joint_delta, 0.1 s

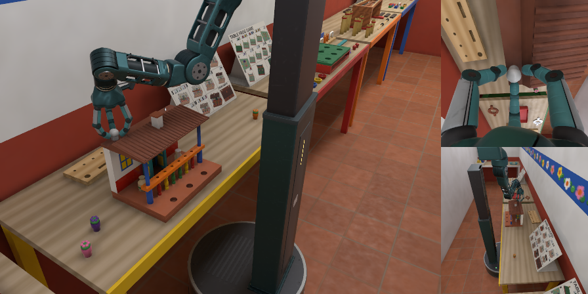R joints -63 23 88 -43 -113 -95, 328 332 239, -1 0 -100, -78 63 1, 32, tips 0 -25 152, 21 12 153, -20 12 152. Torso joints 836. Base. Camera -396 1035 774, 39 -76 -53, -89 -46 0

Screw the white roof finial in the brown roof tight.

R499498503500505492501t500500500i500500500m500500500 B500500500
